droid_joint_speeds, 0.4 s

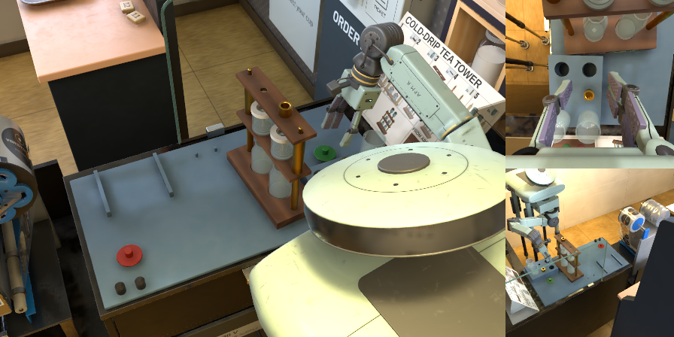R joints 96 106 -70 93 -55 104 -75, 572 -291 195, 4 29 -96, 99 -13 0, 54. Torso joints 621. Base. Camera -127 382 1111, 57 -35 -74, -53 -85 0

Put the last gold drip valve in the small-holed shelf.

[0.09, -0.09, -0.34, 0.05, -0.21, -0.21, -0.41, 0.55, 0.000, 0.000, 0.000, 0.000]
